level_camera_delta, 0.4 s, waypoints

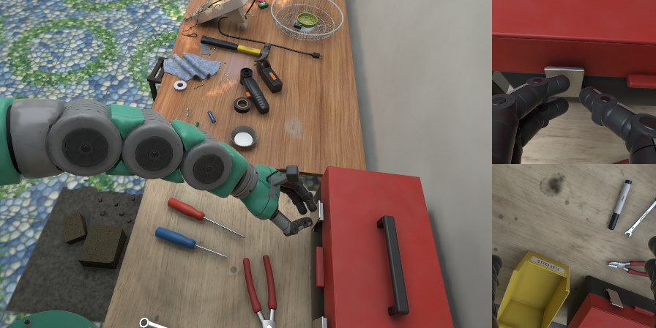R -36 352 -142, 0 100 0, -37 0 93, 126, tips 0 -75 146, 12 74 147, -12 74 147. L 148 542 242, 78 62 -8, -10 0 -100, 8, tips 0 13 146, 12 -12 146, -12 -12 146. Camera 654, 6 84 54, 100 -7 0

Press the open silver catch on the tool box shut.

R500500501 L451472507500500500549t500527500i500473500m500473500
